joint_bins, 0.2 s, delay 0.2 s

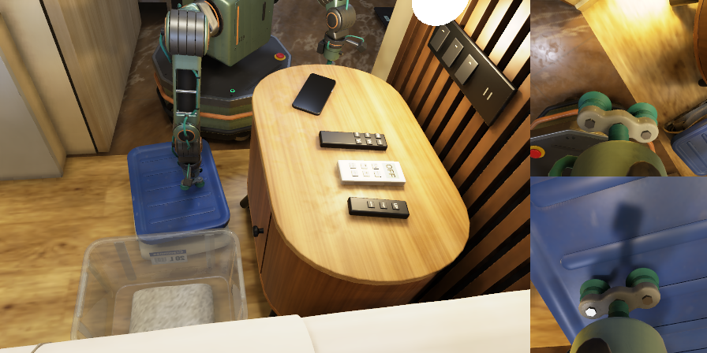R joints 131 37 -32 123 -4 1 -12, 298 -505 139, 0 0 -100, -58 -81 0, 40. L joints 141 -2 53 102 41 -43 16, 459 -9 402, 0 0 -100, 0 -100 0, 40. Torso joints 5. Camera 881 -1033 1126, -33 55 -77, 80 59 9

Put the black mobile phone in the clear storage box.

154 110 114 138 127 110 118 255 128 128 128 128 128 128 128 255 128
